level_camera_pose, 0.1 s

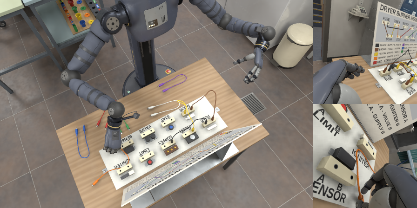R -263 1104 340, -45 89 -8, 23 3 -97, 5, tips 15 32 124, 15 61 125, 6 44 74, -10 40 66, -21 39 60. L 380 991 690, -76 59 -27, -27 9 96, 96, tips 15 12 123, 21 -106 124, 4 -106 125, -13 -107 122, -28 -104 102. Camera 1131, -4 89 46, 100 4 0
R434776335455589492523503403005t500500500i500500500m500500500r500500500l500500500 L595748422424559473473509596096t500500500i500500500m500500500r500500500l500500500

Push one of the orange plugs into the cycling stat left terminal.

R434776335455589492523503403000t500504500i501495500
